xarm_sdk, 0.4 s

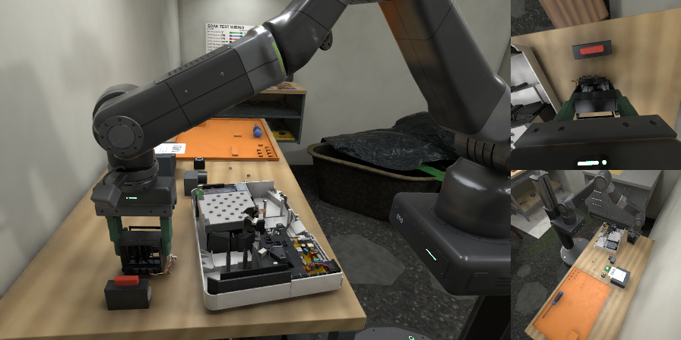R 713 99 44, 0 1 -100, 100 0 0, 65. Camera 566 523 379, -7 -91 -41, -100 6 5
arm.set_servo_cartesian([713.0, 98.9, 43.7, -179.9, -0.3, 89.8])
arm.set_gripper_position(504)

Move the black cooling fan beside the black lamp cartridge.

arm.set_servo_cartesian([713.1, 99.4, 43.8, -179.8, -0.3, 89.8])
arm.set_gripper_position(620)
